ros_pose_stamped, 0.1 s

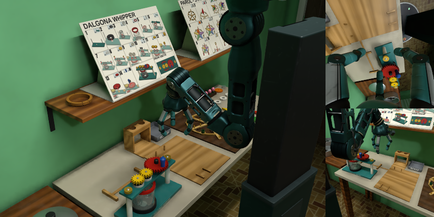R 321 30 1029, -1 1 -100, -83 56 1, 77, tips 0 -47 152, 41 23 153, -40 23 152. Base. Camera -525 797 1698, 68 -57 -45, -64 -77 0
pose: {position: {x: 0.3209, y: 0.0297, z: 1.0293}, orientation: {x: 0.468, y: -0.884, z: -0.005, w: 0.003}}
gripper: {position: 0.0768}
thumb: {thumb_x: 0.0000, thumb_y: -0.0467, thumb_z: 0.1521}
index: {index_x: 0.0406, index_y: 0.0234, index_z: 0.1525}
middle: {middle_x: -0.0403, middle_y: 0.0233, middle_z: 0.1524}
base: {forward: 0.0000, left: 0.0000, turn_left: 0.000}

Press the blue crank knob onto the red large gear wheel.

pose: {position: {x: 0.3307, y: 0.0059, z: 1.0261}, orientation: {x: 0.446, y: -0.895, z: -0.002, w: 0.005}}
gripper: {position: 0.0894}
thumb: {thumb_x: 0.0000, thumb_y: -0.0548, thumb_z: 0.1520}
index: {index_x: 0.0477, index_y: 0.0272, index_z: 0.1525}
middle: {middle_x: -0.0475, middle_y: 0.0271, middle_z: 0.1524}
